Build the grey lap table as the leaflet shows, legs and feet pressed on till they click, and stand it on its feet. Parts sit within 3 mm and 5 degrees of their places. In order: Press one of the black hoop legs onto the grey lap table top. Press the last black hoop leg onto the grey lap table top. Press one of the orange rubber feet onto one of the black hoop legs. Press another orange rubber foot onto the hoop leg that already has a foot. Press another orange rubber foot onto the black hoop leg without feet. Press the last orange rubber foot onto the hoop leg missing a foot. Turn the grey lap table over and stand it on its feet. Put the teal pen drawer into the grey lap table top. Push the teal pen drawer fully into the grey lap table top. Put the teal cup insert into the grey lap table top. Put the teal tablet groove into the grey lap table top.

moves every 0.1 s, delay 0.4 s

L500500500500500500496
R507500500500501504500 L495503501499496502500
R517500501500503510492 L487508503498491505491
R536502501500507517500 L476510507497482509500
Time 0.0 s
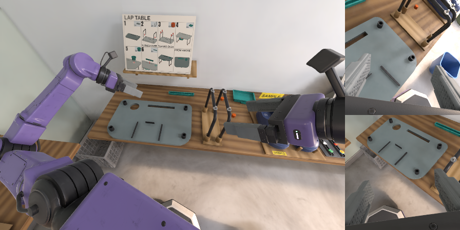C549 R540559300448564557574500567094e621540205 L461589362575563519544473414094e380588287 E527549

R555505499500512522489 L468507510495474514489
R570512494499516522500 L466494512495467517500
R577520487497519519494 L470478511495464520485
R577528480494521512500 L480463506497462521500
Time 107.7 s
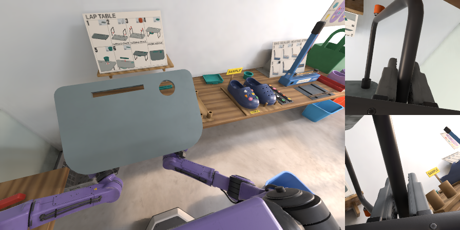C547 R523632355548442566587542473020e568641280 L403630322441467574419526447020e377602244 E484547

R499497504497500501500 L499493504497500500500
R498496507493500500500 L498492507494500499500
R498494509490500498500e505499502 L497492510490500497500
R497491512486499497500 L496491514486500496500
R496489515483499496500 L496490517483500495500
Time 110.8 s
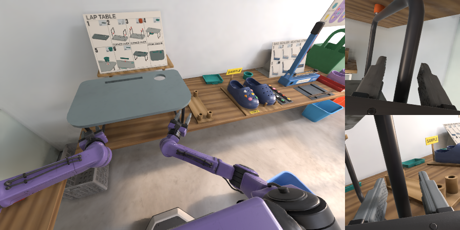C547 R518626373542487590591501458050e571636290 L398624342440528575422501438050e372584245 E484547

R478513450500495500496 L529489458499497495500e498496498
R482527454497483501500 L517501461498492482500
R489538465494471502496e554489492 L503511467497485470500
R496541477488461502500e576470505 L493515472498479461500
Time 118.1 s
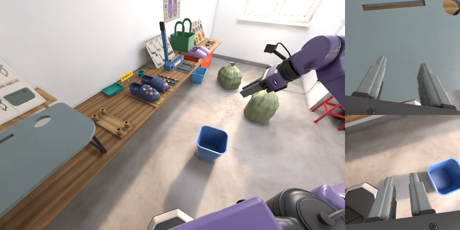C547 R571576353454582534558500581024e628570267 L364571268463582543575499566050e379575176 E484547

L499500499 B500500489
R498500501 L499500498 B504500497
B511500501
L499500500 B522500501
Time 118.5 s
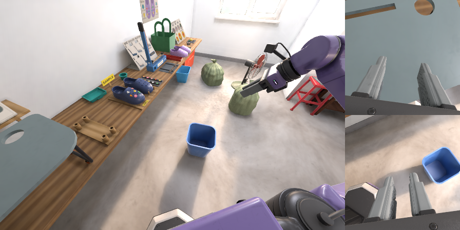C547 R570576353454582534558500581024e628570267 L364571268463582543575499566050e379575176 E484547

B532500500
B542500500
B551500500
B559500500
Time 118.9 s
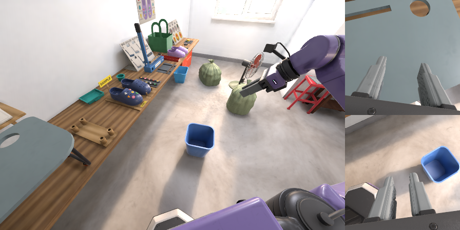C546 R570576353454582534558499581024e628570269 L364571267463582544575499566050e379575177 E484547

B565500500
B569500500
B573500500
B576500500
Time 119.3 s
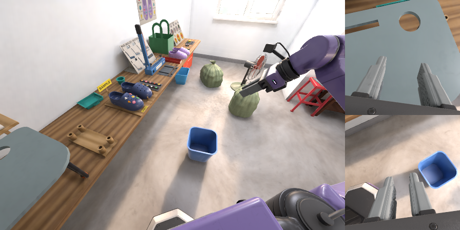C547 R570576353454582534558500581024e628570268 L364571267463582544575499566050e380575176 E484547

B576500500
B575500500
B572500500
B569500500
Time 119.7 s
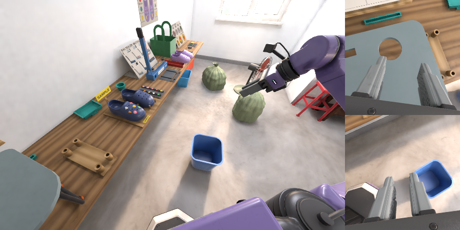C547 R570576353454582534558500581024e628570268 L364571267463582544575499566050e380575176 E484547

B563500499
B557500499
B549500500
B540500500
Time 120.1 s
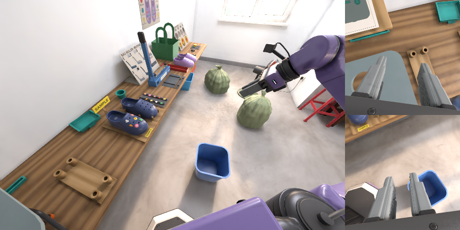C547 R570576353454582534558500581024e628570267 L364571267463582543575499566050e380575175 E484547

B530500500
B519500500
B509500500
B502500503
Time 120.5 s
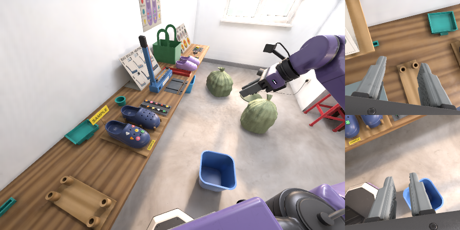C547 R570576353454582533558500581024e629570265 L364571267463582543575499566050e380575173 E484547

B499500509
B499500517
B500500524
B500500532
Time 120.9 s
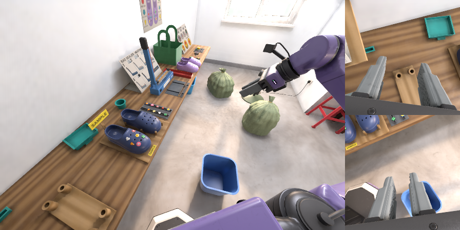C547 R570576353454582533558500581024e628570267 L364571267463582543575499566050e380575175 E484547

R498500501 L499501500 B500500539
B500500546
R499499499 B500500551
B500500558
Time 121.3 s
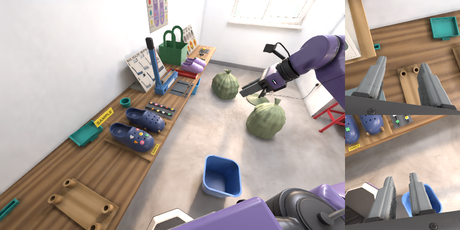C547 R570576353454582534558500581024e628570268 L364571267463582543575499566050e380575175 E484547

B500500564
L499500499 B500500569
R499500500 B500500574
L499499498500499500500 B500500578
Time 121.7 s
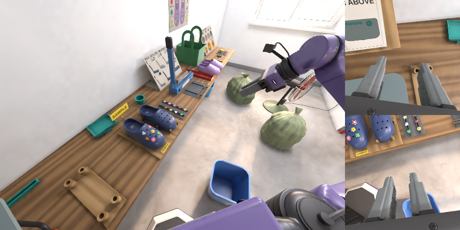C547 R570576353454582534558500581024e629570266 L364571267463582544575499566050e379575178 E484547

L500499499 B500500582
B500500585
B500500588
B500500591
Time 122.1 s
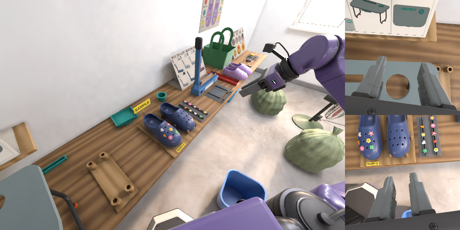C547 R570576353454582534558500581024e628570268 L364571267463582544575499566050e380575175 E484547

R499500500 B500500592
L500500499 B500500593
B500500593
B500500593
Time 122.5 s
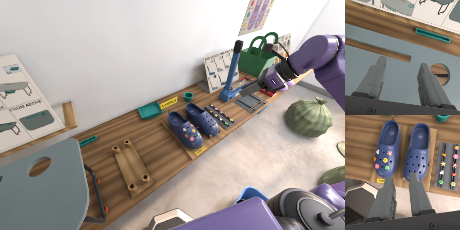C547 R570576353454582534558500581024e628570268 L364571267462582543575499567050e380575175 E484547

B500500592
B500500590
B500500588
B500500586
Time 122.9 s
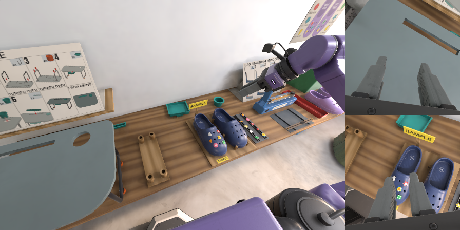C547 R569576353454582534558500581024e628570268 L364571267462582543575499567050e380575175 E484547

L500500500 B500500582
R501499500 B500500578
B500500573
B500500569
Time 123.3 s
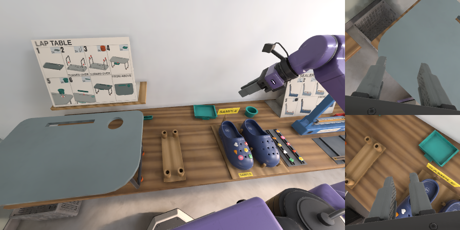C547 R569576353454582534558500581024e628570268 L364571267462582543575499567050e380575175 E484547

B500500563
B500500558
R501500499 L500500501 B500500551
B500500545
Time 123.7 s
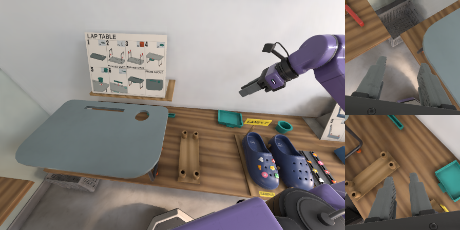C547 R570576353454582534558500581024e628570268 L364571267462582543575499567050e380575175 E484547

B500500538
B500500531
R501500500 L501500501 B500500523
B500500516
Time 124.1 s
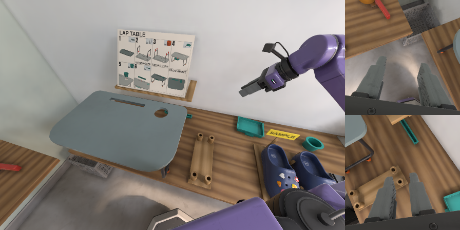C547 R570576353454582534558500581024e629570266 L364571267462582543575499567050e379575177 E484547

R502500500 L501500501500501500500 B500500508
hold
hold
hold
